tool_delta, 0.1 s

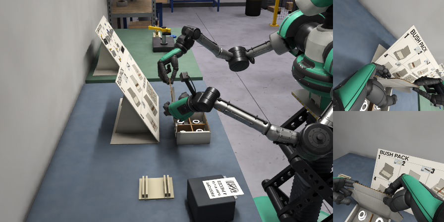R 6 506 1218, 6 87 -50, -100 3 -6, 0, tips 15 37 124, 24 50 126, 6 49 124, -10 43 56, -22 42 51. L 33 537 1107, -2 20 98, 80 -59 13, 51, tips 15 -14 125, 24 -80 125, 6 -80 125, -10 -41 66, -21 -39 60. Base. Camera 717, 0 47 89, 100 1 0

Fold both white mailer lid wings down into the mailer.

R501500499500500500500t499525489i497488495m499491495r500500500l500500500 L500500500500500500502t500503500i500497500m500498501r500501500l501500499 B500500500
